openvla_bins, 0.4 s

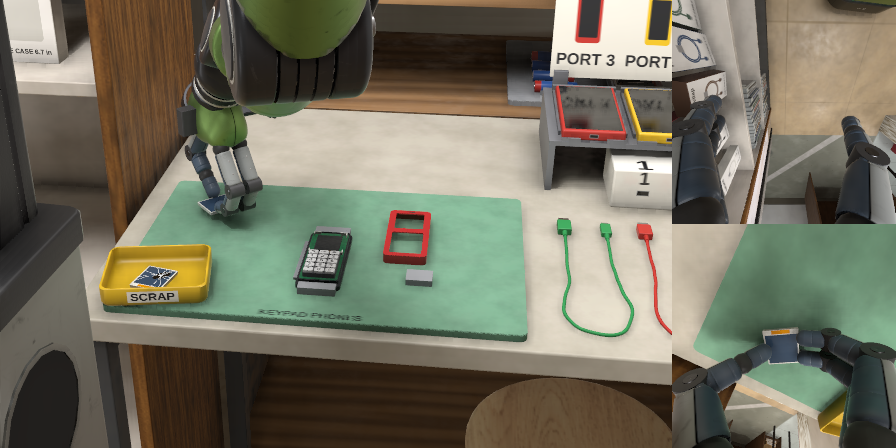R -138 -24 1214, 1 88 47, 57 39 -73, 24, tips 0 -21 129, 12 20 131, -12 20 131. L -705 -62 1154, 1 88 47, -21 46 -86, 126, tips 0 75 145, 12 -74 147, -12 -74 147. Camera 570, -1 -88 -47

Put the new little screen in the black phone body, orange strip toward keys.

128 106 115 128 128 128 18 128 128 128 128 128 128 128 128 128 128 128 128 128 128 128 255 128 128 128 128 128 128 128 128 128
